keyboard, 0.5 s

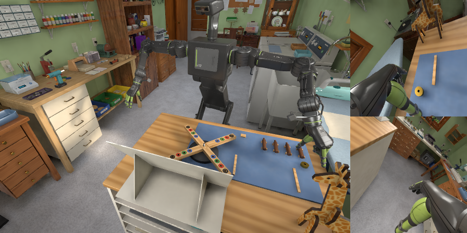R -314 640 1145, 0 100 0, -54 0 -84, 96, tips 15 -12 123, 21 106 124, 4 106 125, -13 107 122, -28 104 102. L 572 581 538, 1 100 0, -34 0 94, 72, tips 15 12 123, 15 -106 124, 6 -44 75, -10 -40 66, -22 -39 59. Base. Camera 1503, -2 56 83, 100 3 0

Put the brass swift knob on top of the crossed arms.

L> f9 x27 thumb 0 -16 1 index 0 24 2
